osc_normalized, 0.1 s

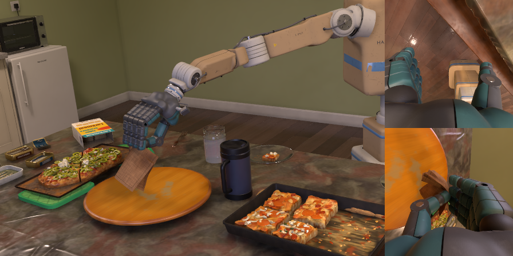R 413 -1033 199, 39 -68 -62, 31 -54 78, 0, tips 0 -9 177, 43 10 182, 14 10 182, -14 10 182, -43 10 182. L 652 241 95, -2 0 -100, 0 -100 0, 156, tips 0 97 180, 43 -93 183, 14 -93 183, -14 -93 183, -43 -93 183. Camera 1952 -1021 728, -95 10 -31, 13 99 -9

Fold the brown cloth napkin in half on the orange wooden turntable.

[-0.002, 0.000, 0.002, 0.000, 0.000, 0.000, 1.00, 0.000, 0.000, 0.000, 0.000, 0.000, 0.000, 0.000, 0.000, 0.000, 0.000, 0.000, 0.000, 0.000, 0.000, 0.000, 0.000, 0.000, 0.000, 0.000, 0.000, 0.000, -1.00, 0.000, 0.000, 0.000, 0.000, 0.000, 0.000, 0.000, 0.000, 0.000, 0.000, 0.000, 0.000, 0.000, 0.000, 0.000]
